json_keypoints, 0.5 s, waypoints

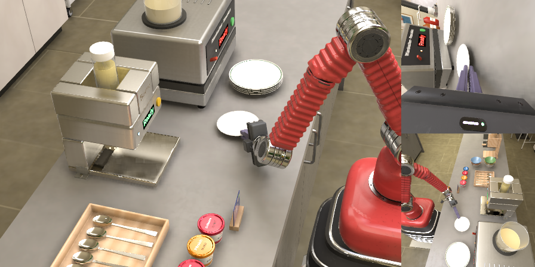R 502 -36 25, 50 -74 -46, -26 38 -89, 4. Camera 123 1417 1288, 26 -72 -64, -95 -30 -5
{"arm": {"points": [442.5, 52.8, 80.1, 505.1, -40.3, 35.7, 498.9, -30.9, 14.0]}}

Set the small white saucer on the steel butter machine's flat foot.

{"arm": {"points": [445.7, 56.5, 108.1, 511.2, -33.2, 61.6, 505.8, -25.7, 43.8]}}
